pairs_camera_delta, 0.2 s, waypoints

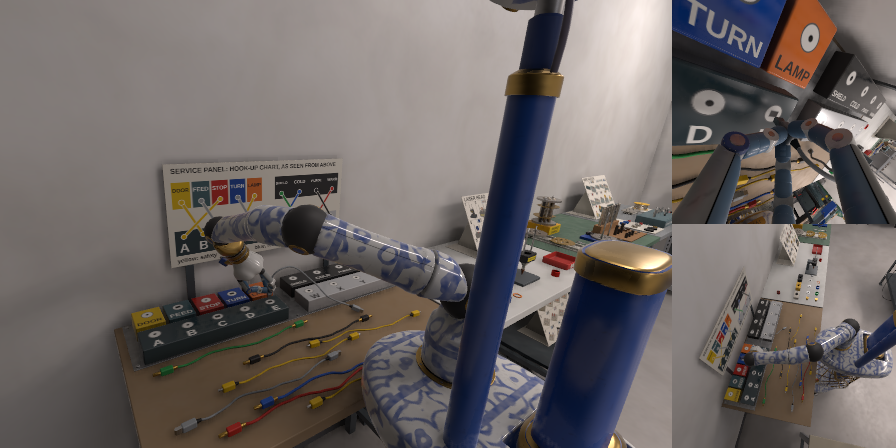R -209 192 1066, 35 70 63, 74 -61 27, 6, tips 0 -5 144, 13 6 146, -13 6 146. Base. Camera 611, 6 -95 -30

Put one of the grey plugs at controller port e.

position x=+0 y=-1 z=+1 rotation rx=-0.3 ry=-0.2 rz=+0.3 grip=-6 thumb thumb_x=+0 thumb_y=+4 thumb_z=-2 index index_x=-17 index_y=-4 index_z=-8 middle middle_x=+17 middle_y=-3 middle_z=-8 | base forward=+0 left=+0 turn_left=+0.0
